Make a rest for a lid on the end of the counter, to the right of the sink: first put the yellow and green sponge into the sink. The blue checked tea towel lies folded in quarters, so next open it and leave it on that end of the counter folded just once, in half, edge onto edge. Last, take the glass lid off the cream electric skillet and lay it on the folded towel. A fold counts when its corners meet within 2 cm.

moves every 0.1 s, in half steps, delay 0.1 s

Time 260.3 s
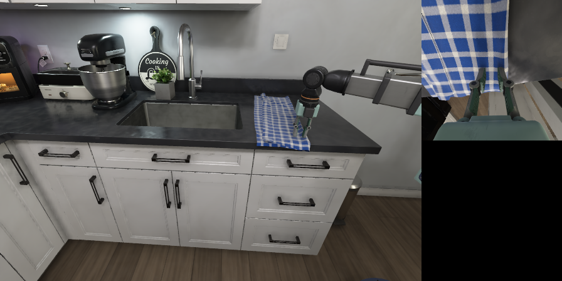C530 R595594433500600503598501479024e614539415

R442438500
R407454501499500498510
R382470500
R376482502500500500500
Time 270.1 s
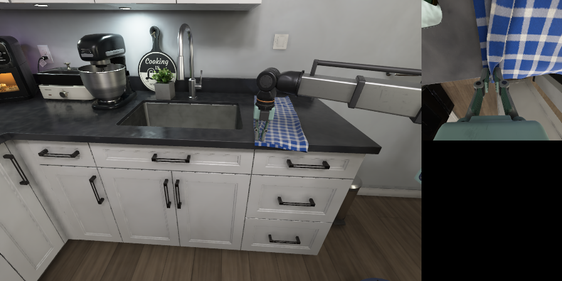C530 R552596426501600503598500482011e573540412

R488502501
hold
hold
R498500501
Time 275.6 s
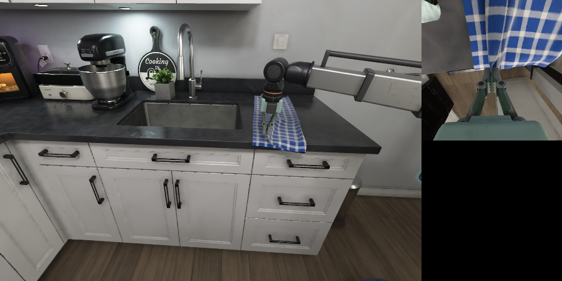C530 R556588423501600503598500482002e577533409

hold
R500500500
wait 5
R489508499
R479516498
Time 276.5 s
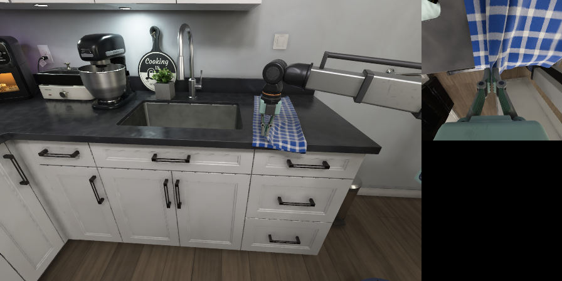C530 R555589422501600503598500482002e577534409

R467526495
R465532493
R467534495
R472530497500500500515
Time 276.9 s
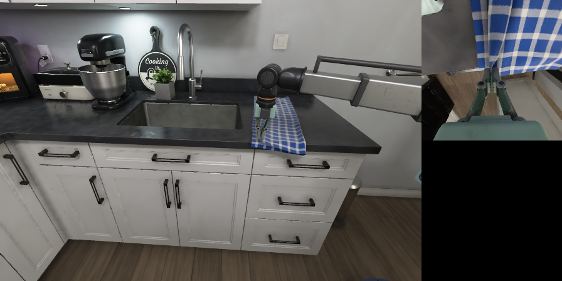C530 R550593422501600503598500482002e573536408

R475520501
R475510501500500500533
R474502503
R472500504500500500515
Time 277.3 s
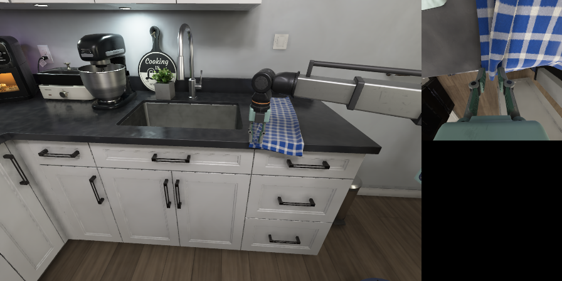C530 R546596422501600503598500482035e568540408

R478500504
R486498502
R494484502
R497466503
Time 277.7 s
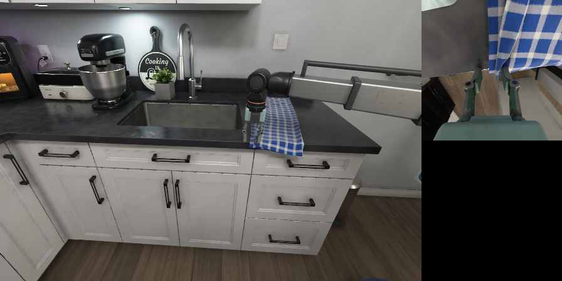C530 R543596422501600503598500482040e565540409

R500444506
R504432515500500500503
R518436541
R532452568500500500507
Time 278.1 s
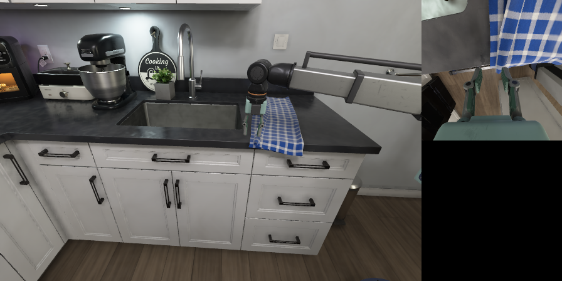C530 R543587424501600503598500482040e564534410

R546474595
R554488611500500500504
R560498618
R561502620500500500504
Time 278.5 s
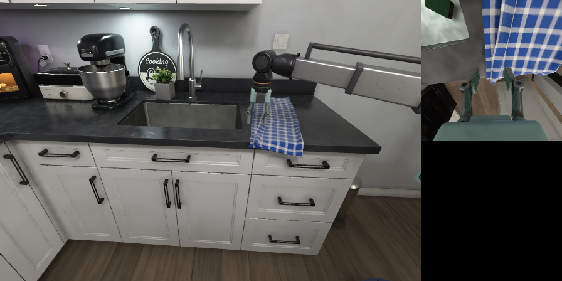C530 R550582438501600503598500483051e570528421

R561502620
R561502620500500500503
R560502616
R556502609502500499500
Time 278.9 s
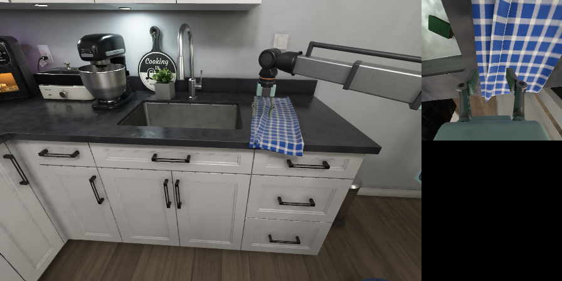C530 R560583458500600503598500482058e578528438

R546502589
R534502567
R520502540
hold
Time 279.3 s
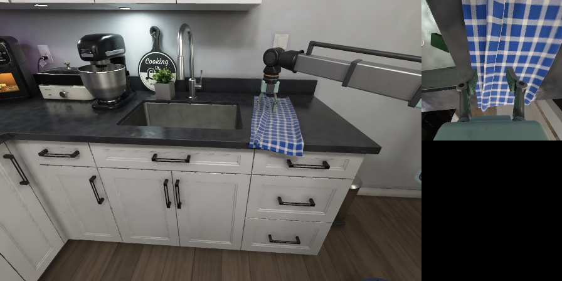C530 R567583472501600503598500483058e585529452

hold
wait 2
R501508496500504500497
R499516490498508501488
R499530482498516501500
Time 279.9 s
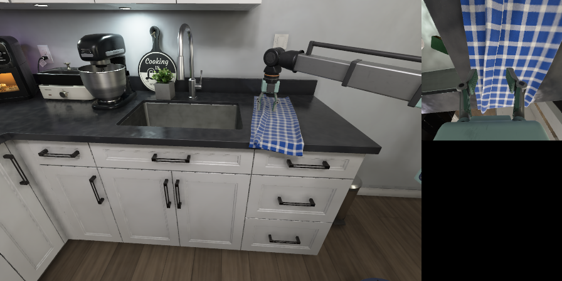C530 R568583473501600504598500482058e586529454

R500536477498520501487
R500536477498520501500
R501530481498516501500
R501520487
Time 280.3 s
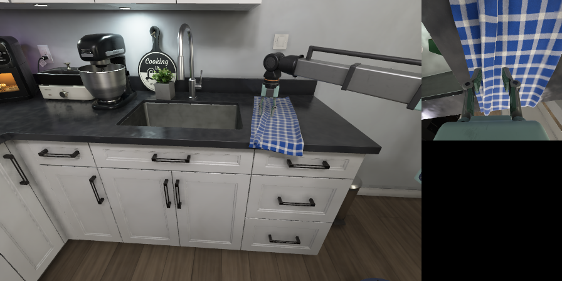C530 R568588470501600503596500473042e586533452

hold
hold
hold
hold
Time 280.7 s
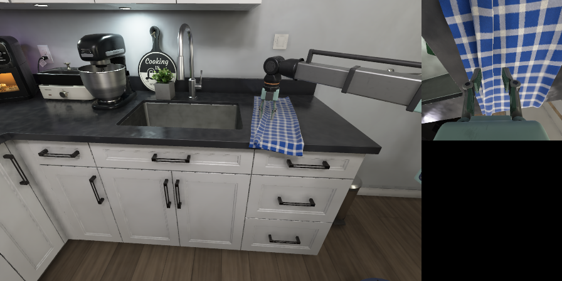C530 R568591469501600502595500469042e586536451

R500506500
R500510500
R498514501
R496514501
R492514502
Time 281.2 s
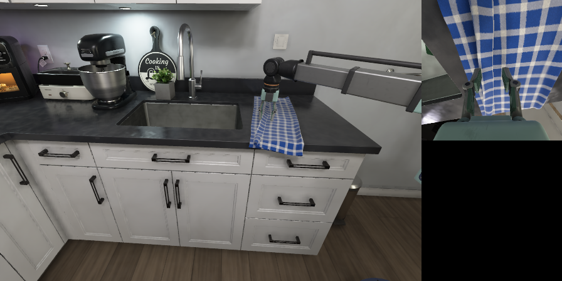C530 R568592469501600502595500469042e586537451

R492516502
R492514502
R494514502
hold
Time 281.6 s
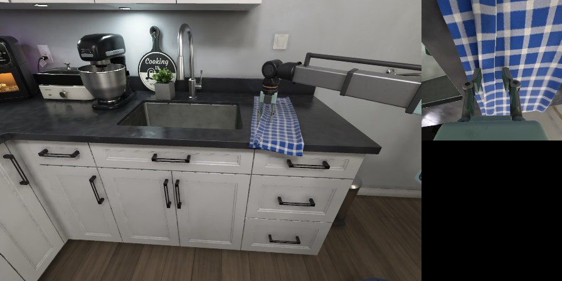C530 R567595469501600502595500469042e585539451

hold
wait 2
R497500503500500500494
R495500504500500500488
R492498502
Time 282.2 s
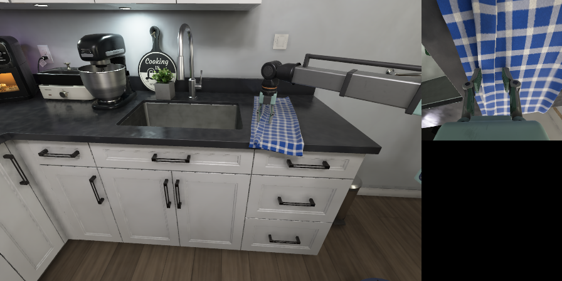C530 R566596469501600502595500469042e584540451

R492500502
R492502502499500496500
R494506502498500494500
R496508501498500494500
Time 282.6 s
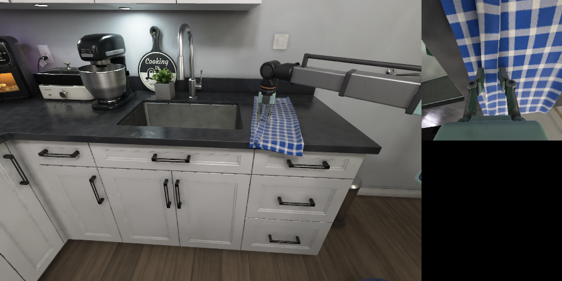C530 R565596470501600502595500469030e583540452

R498510501499500496496
R498508501
R496506501
R496504501500500500504
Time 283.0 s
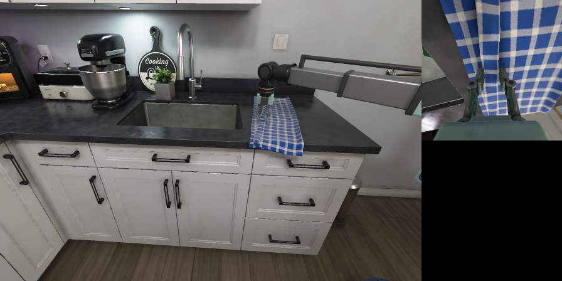C530 R565597470504600501595497469030e581541452

hold
hold
hold
hold
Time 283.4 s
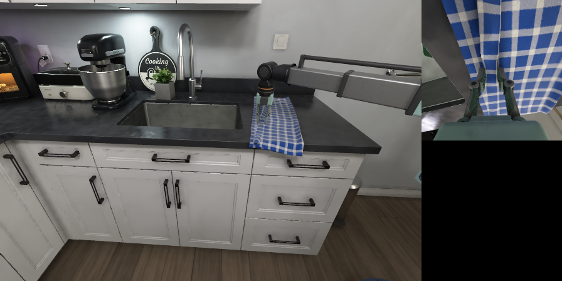C530 R564597470503600501595497469024e581541452

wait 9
R498504501499500498500
R498502501495500491500
R496500501493500481500
R497500503490502472500
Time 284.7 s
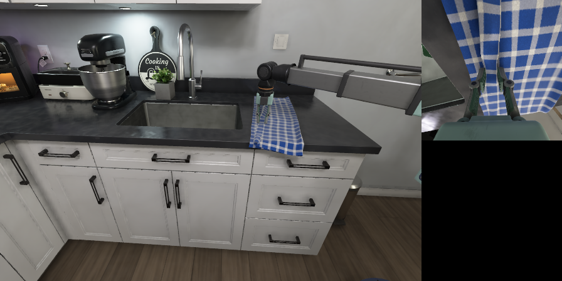C530 R564597470504600501595496469024e580541453

R495498504490500465500
R494498502490500463500
R494498502488500464497
R494498502488500464500
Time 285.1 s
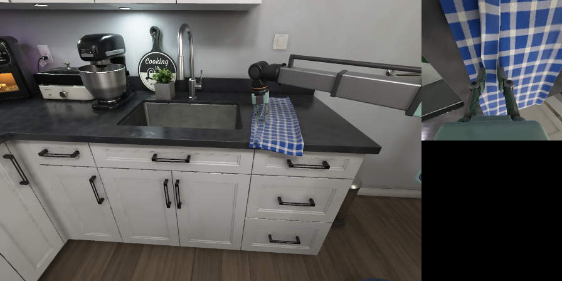C530 R563596470521598495593479470024e570541456

R494498502488500466500
R496500501492500473500
R498500501
hold
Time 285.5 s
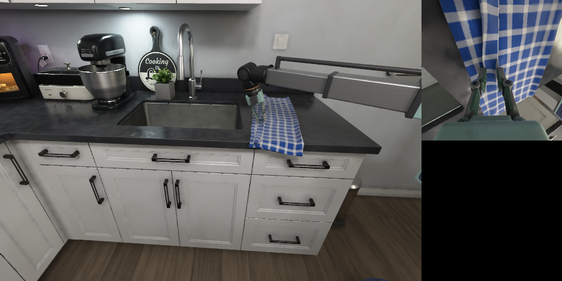C530 R562595470538592489587461472021e560543460

hold
hold
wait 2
R494504502501500502492
R488506503502500506490
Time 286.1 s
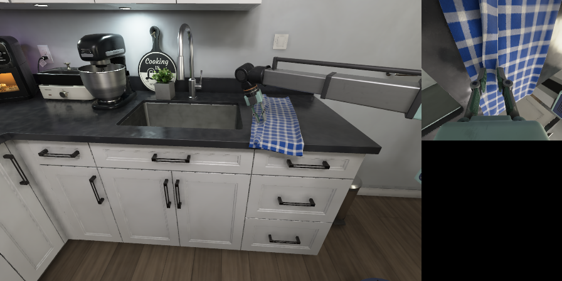C530 R562595470541591489586458472021e558544461

R487504504504500513490
R488500503505500519493
R492496502507500525494
R495496504509500524500
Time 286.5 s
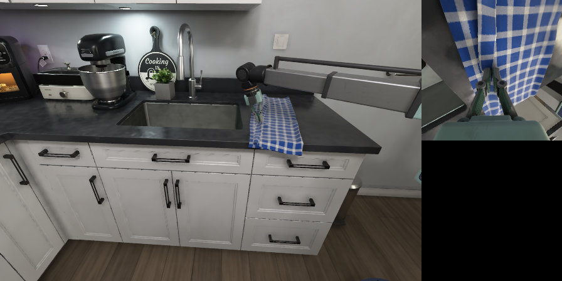C530 R561596471534594491589465471003e560543460

hold
R498498501503500510500
R498498501
R498498501500500500500
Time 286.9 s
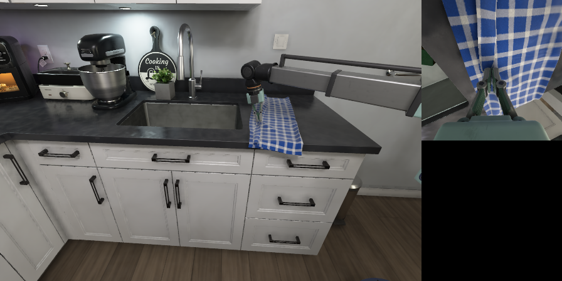C530 R560595471525596494592474470002e564541459

R495496504498500492500
R491494505496500485500
R483494505492500479500
R481496505491500476500
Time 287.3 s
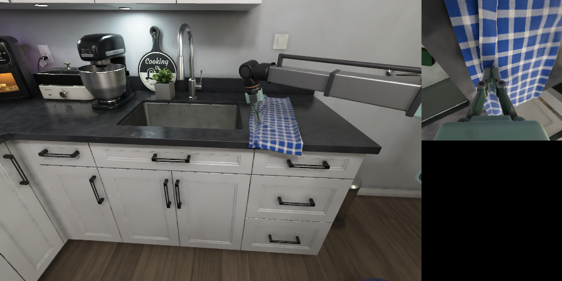C530 R559594472530595492590469470002e562541460

R485498504495500481500
R490498503497500488500
hold
R500500500
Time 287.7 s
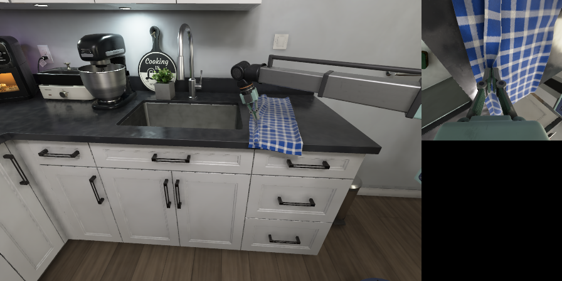C530 R557594472539592489587460471002e554542463

hold
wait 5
R502504499503500512500
R504506499507500525500
R506506498513500538500
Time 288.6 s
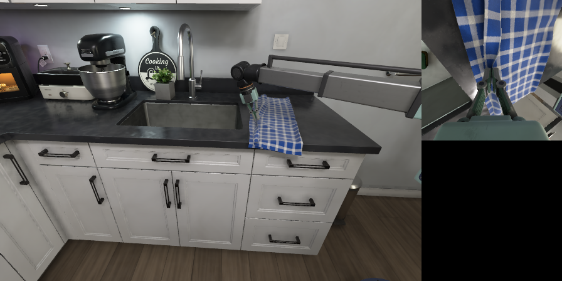C530 R557594472538592489587460471002e554542463

R504506499515500546500
R504504499515500548500
R502504499515500546518
R494502502512500534500
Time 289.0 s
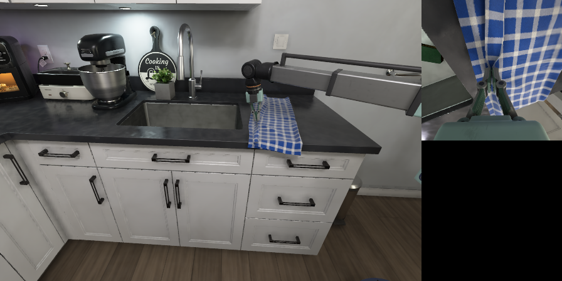C530 R558595472517599497594483469002e567540458

R483502505507500523540
R473504508503500512538
R470504513501500504520
R481504520
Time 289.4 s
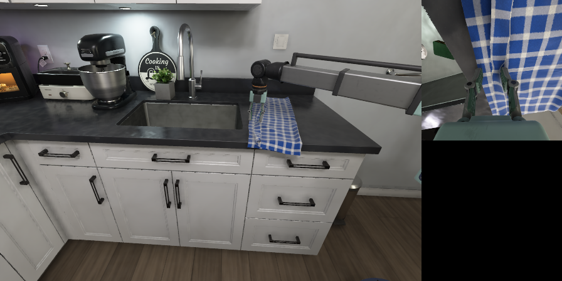C530 R556595473501600502595500469044e574539455

R492502531502498499500
R506502542
R511500547
R514500548500498500500
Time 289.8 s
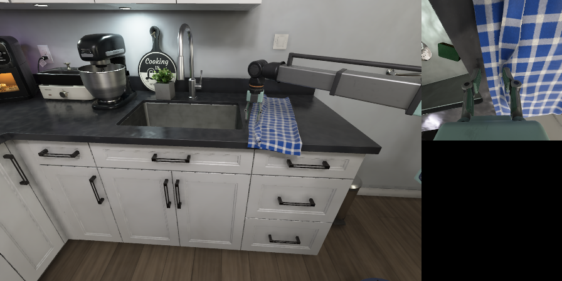C530 R554596477501600502595500470044e572540459

R514500550502496499500
R514500550
R512500551502496499500
R513500553
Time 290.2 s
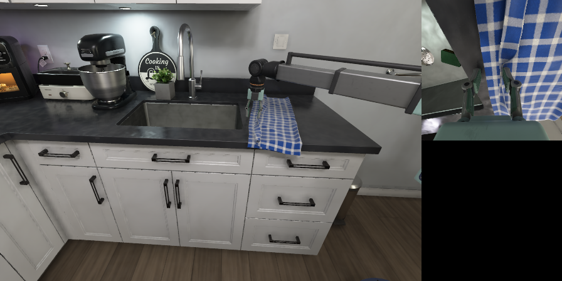C530 R556596485501600503596500471044e573540466

R515500552502498499500
R515500554
R515500554502498499500
R516500556
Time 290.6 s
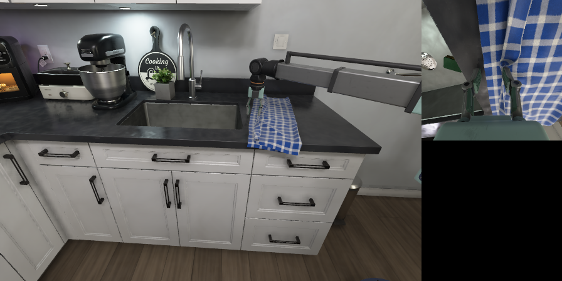C530 R558596493501600504596500472044e575540473

R516500556502498499500
R515500554
R515500554502498499500
R516500556502498499500
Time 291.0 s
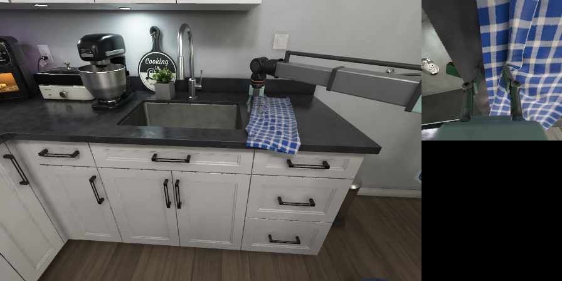C530 R561596502501600504596500473044e577540481

R514500556
R514500556504498499500
R513500554506498498500
R515500552506498498500
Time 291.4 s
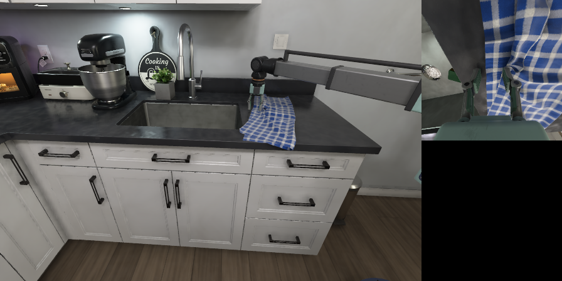C530 R563596511501600505597500474044e578540489

R513500546506498498500
R507500531
hold
R502500506
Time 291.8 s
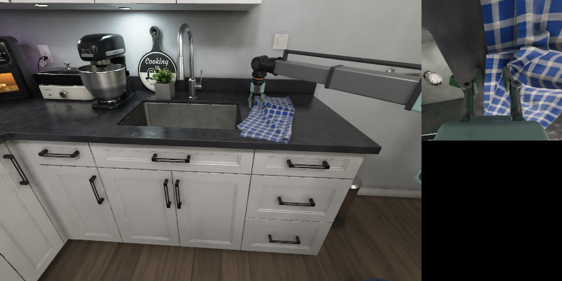C530 R565596519502600508597500475044e580540495

hold
hold
hold
hold
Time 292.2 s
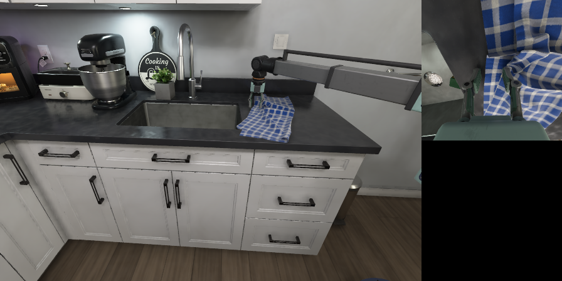C530 R565596520502600509597500475044e580540495

R499492490
R500482479
R509464473
R519450472
R533438476
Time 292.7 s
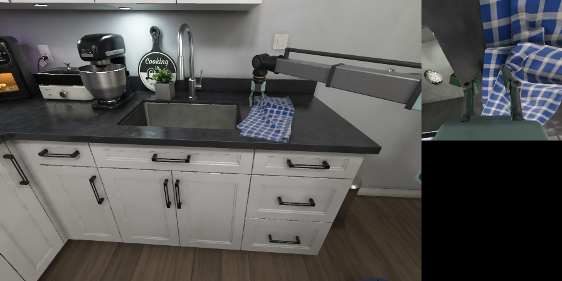C530 R566592517502600509597500475044e580538493

R540434480
R539438485
R532452489
R521470494
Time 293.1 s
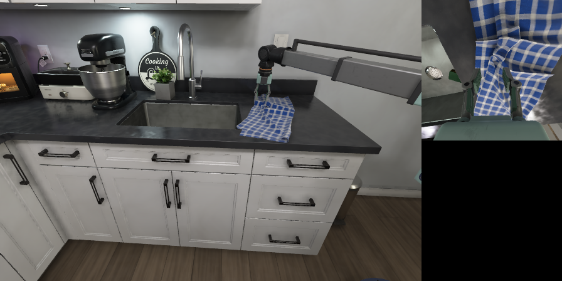C530 R572582513502600509597500475044e585529489

hold
hold
hold
hold
R493502481500500500504
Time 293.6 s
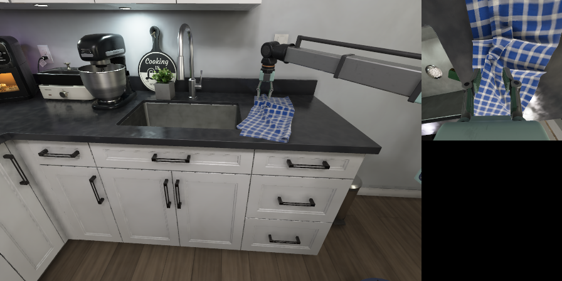C530 R574579513502600509597500475044e588525488

R487504462498500501508
R476508428498502501500
R468510401496504501509
R460514380496506501500
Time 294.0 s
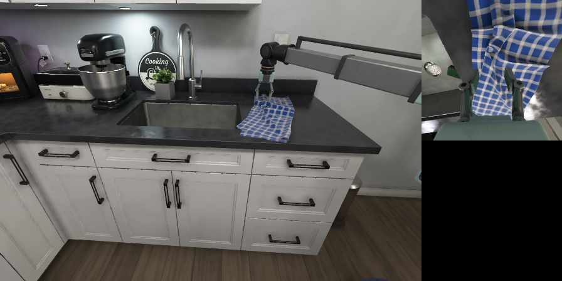C530 R571580506502600508597500475055e587526484

R457514369494506502505
R455514363494504502500
R455514363494504502505
R453516362494504502500
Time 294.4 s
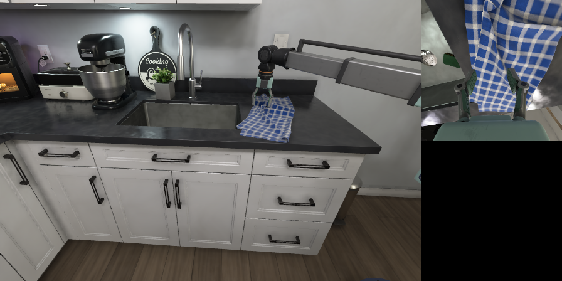C530 R564582485501600505596500472066e582528467

R456520365494506502500
R461536378
R471552396496504501500
R483564426
